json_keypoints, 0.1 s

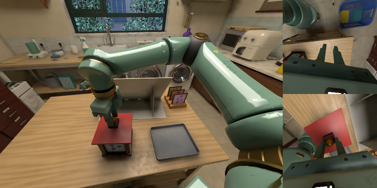R 442 -74 189, 0 0 -100, 75 -66 0, 34. L 371 333 275, 1 -1 -100, 68 74 0, 24. Base. Head -31 38. Camera 176 -44 502, 68 -40 -62, -51 -86 0
{"right": {"points": [442.7, -73.7, 308.6, 422.1, -55.9, 188.7, 462.4, -91.2, 188.5]}, "left": {"points": [369.8, 334.1, 395.0, 385.5, 348.8, 275.0, 356.1, 316.6, 275.1]}, "base": [0.0, 0.0, 0.000], "head": [-0.539, 0.665]}

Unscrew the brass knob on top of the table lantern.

{"right": {"points": [441.8, -74.1, 308.1, 431.9, -48.7, 188.3, 450.8, -98.9, 188.0]}, "left": {"points": [369.9, 333.9, 395.0, 385.6, 348.7, 275.0, 356.1, 316.5, 275.1]}, "base": [0.0, -0.1, 0.000]}
